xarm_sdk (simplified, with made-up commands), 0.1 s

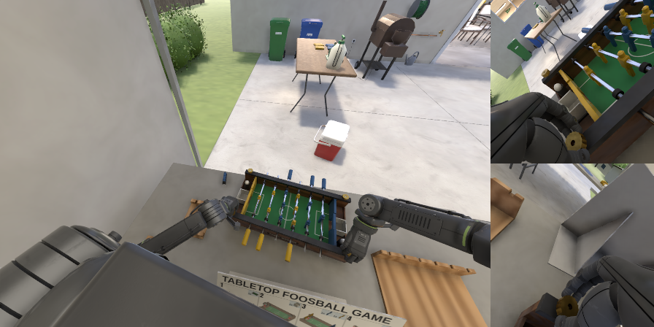R 398 -261 102, 0 0 -100, -99 14 0, 19, tips 12 21 104, 20 53 105, 5 54 105, -8 34 55, -18 33 49. L 386 186 102, 0 1 -100, -100 1 0, 18, tips 14 -24 104, 20 -53 105, 5 -56 105, -8 -34 55, -18 -33 49. Base. Camera 126 28 746, 62 24 -75, 36 -93 0
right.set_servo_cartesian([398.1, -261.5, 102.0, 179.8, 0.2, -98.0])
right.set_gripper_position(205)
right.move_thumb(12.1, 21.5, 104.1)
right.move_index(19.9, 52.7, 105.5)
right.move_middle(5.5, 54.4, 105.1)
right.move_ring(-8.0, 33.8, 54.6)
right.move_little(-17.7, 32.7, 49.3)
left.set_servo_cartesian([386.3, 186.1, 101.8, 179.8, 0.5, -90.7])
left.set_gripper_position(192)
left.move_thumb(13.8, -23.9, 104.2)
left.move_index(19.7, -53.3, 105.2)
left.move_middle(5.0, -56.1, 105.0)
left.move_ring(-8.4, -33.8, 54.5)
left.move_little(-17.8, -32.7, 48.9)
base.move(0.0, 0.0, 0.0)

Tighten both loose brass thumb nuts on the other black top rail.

right.set_servo_cartesian([399.4, -261.2, 102.4, 179.8, 0.2, -122.2])
right.set_gripper_position(38)
right.move_thumb(14.2, 35.5, 100.3)
right.move_index(18.9, 45.5, 102.9)
right.move_middle(4.5, 46.9, 102.1)
right.move_ring(-8.0, 33.8, 52.2)
right.move_little(-17.2, 32.7, 47.3)
left.set_servo_cartesian([385.8, 186.5, 102.3, 179.9, -0.1, -124.9])
left.set_gripper_position(19)
left.move_thumb(13.5, -36.7, 100.7)
left.move_index(18.9, -46.8, 103.1)
left.move_middle(4.6, -49.9, 102.8)
left.move_ring(-8.4, -33.8, 52.1)
left.move_little(-17.7, -32.7, 47.9)
base.move(0.0, -0.1, 0.0)
